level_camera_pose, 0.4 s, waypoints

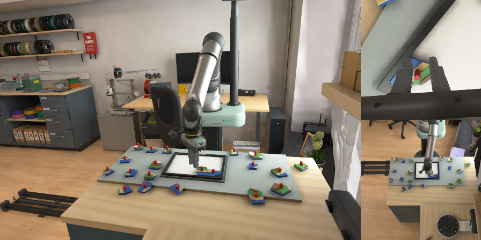R 26 470 851, -2 100 -1, -48 0 88, 24. Base. Camera 544, -2 31 95, 100 6 0
R506618463498600499452500588024 B500500500

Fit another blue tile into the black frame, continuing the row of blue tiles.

R473618455495600495420499559024
